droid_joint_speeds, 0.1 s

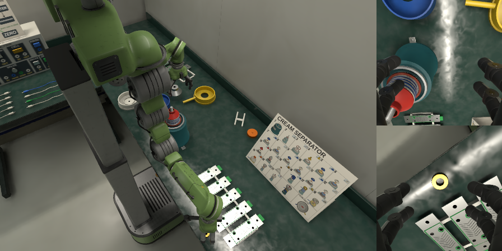R joints 90 -8 16 93 136 125 -9, 84 -540 865, 0 0 -100, 57 83 0, 74, tips 19 -45 146, 18 45 146, -18 45 146, -18 -45 147. L joints -20 -49 86 77 119 149 -47, 356 93 1035, -1 0 -100, 100 -10 -1, 100, tips 18 58 147, 18 -58 147, -18 -58 146, -18 58 146. Torso joints 839. Base. Camera -136 -773 1919, 34 54 -77, 83 -55 -2

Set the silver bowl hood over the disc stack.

[0.00, 0.00, 0.00, 0.00, 0.00, 0.00, 0.00, 0.41, 0.000, 0.000, 0.000, 0.000, 0.000, 0.000, 0.000, 0.000, 0.000, 0.000, 0.000, 0.000, 0.50, 0.20, -0.19, -0.20, 0.26, -0.34, -0.51, 0.21, 0.000, 0.000, 0.000, 0.000, 0.000, 0.000, 0.000, 0.000, 0.000, 0.000, 0.000, 0.000, 0.000, 0.000, 0.000, 0.00]
